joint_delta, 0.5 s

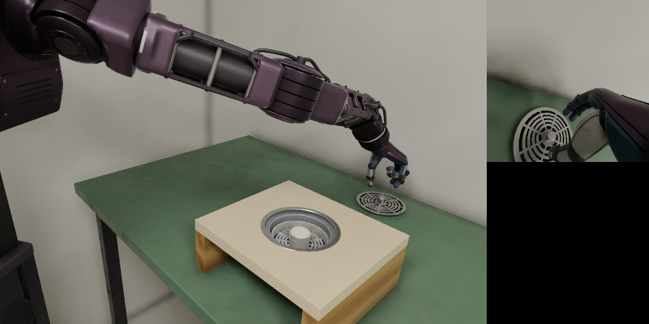R joints 41 66 -50 48 48 -50 59, 446 -647 60, 0 1 -100, 40 -92 0, 46, tips 12 10 105, 20 68 105, 5 69 106, -8 34 56, -18 33 50. Torso joints 704. Base. Camera -388 -506 437, 89 22 -40, 25 -97 3

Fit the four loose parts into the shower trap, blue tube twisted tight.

R498472501447500532481490t500505500i500495501m500494500r500500500l500500500 B500500500
